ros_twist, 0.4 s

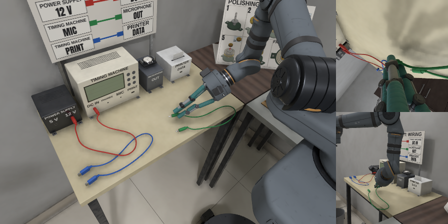R 513 48 40, 22 78 -58, -16 -56 -81, 14. Camera 138 429 633, 50 -44 -75, -59 -80 7

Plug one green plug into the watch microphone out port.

twist: {linear: {x: 0.051, y: -0.006, z: 0.024}, angular: {x: -0.01, y: -0.01, z: -0.44}}
gripper: {position: 0.000}
